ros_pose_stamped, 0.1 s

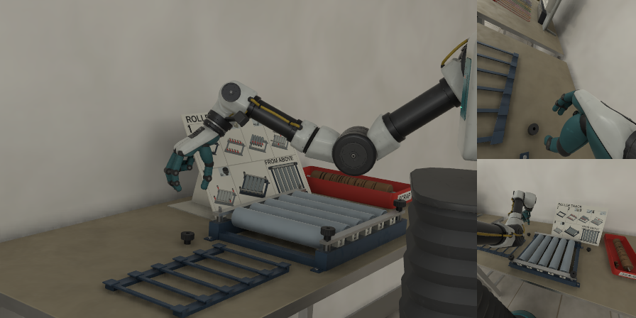R 641 -226 143, 0 0 -100, 85 53 0, 49, tips 15 15 124, 24 79 125, 6 79 125, -10 40 66, -22 39 59. Base. Camera 219 1361 532, 19 -96 -19, -98 -20 5
pose: {position: {x: 0.6406, y: -0.2258, z: 0.1425}, orientation: {x: -0.485, y: -0.875, z: 0.000, w: 0.000}}
gripper: {position: 0.0488}
thumb: {thumb_x: 0.0149, thumb_y: 0.0148, thumb_z: 0.1240}
index: {index_x: 0.0236, index_y: 0.0785, index_z: 0.1250}
middle: {middle_x: 0.0064, middle_y: 0.0787, middle_z: 0.1252}
ring: {ring_x: -0.0100, ring_y: 0.0403, ring_z: 0.0657}
little: {little_x: -0.0216, little_y: 0.0390, little_z: 0.0594}
base: {forward: 0.0000, left: 0.0000, turn_left: 0.000}

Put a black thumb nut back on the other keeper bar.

pose: {position: {x: 0.6416, y: -0.2230, z: 0.1315}, orientation: {x: -0.484, y: -0.875, z: 0.000, w: 0.000}}
gripper: {position: 0.0487}
thumb: {thumb_x: 0.0149, thumb_y: 0.0144, thumb_z: 0.1241}
index: {index_x: 0.0241, index_y: 0.0786, index_z: 0.1249}
middle: {middle_x: 0.0056, middle_y: 0.0786, middle_z: 0.1257}
ring: {ring_x: -0.0100, ring_y: 0.0403, ring_z: 0.0655}
little: {little_x: -0.0212, little_y: 0.0391, little_z: 0.0587}
base: {forward: 0.0000, left: 0.0001, turn_left: 0.000}
